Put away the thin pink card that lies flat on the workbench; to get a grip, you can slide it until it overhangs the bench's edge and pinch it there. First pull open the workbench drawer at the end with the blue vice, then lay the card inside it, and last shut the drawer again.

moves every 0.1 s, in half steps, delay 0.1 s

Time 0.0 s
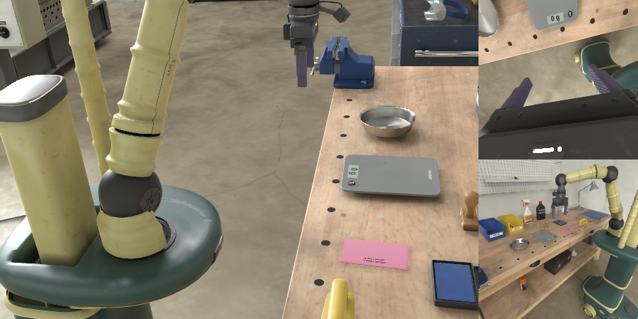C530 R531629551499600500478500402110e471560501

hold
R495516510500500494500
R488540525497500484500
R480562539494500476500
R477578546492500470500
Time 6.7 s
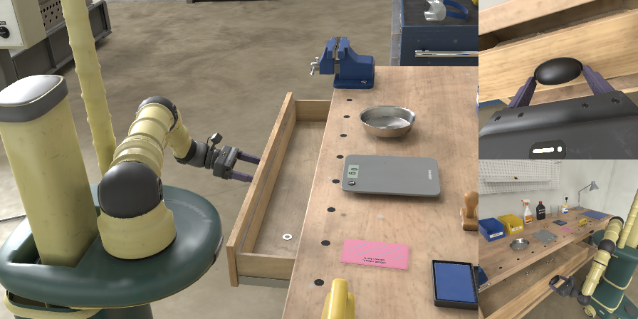C530 R501723607594526479478500402092e440653565

hold
hold
hold
hold
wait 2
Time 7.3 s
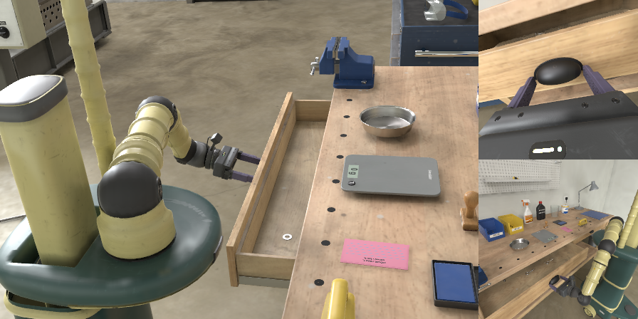C530 R501723607594525479478500402092e440653565

R500500500500500500518
hold
hold
hold
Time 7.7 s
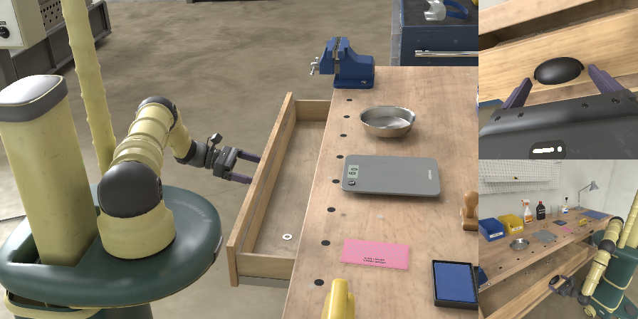C530 R501723607594526479478500402110e440653565

R500498500
R490486503503500508500
R478468505503500516500
R476448502501498522500
R482432495498496526500
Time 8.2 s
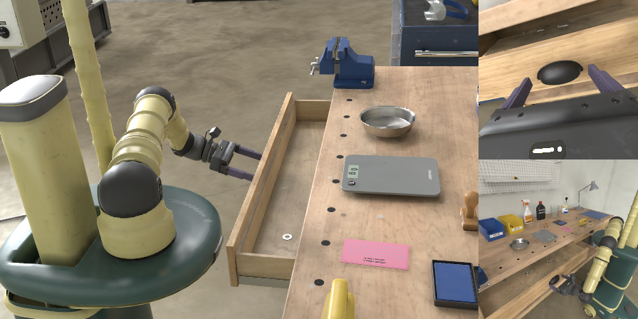C530 R498718608592533479478499402110e440646565

R489416487492494531500
R495410478488492533500
R504410466484490531500
R515416453480490527500
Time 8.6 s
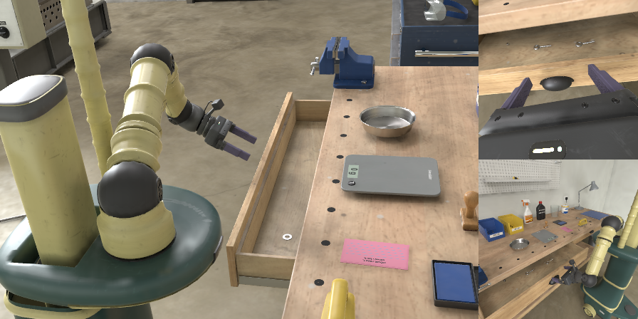C530 R496700604584552482485489402110e443619561

R528430436477490521500e549400451
R537446421475492516500
R545458413475492512500
R550462411477492510500
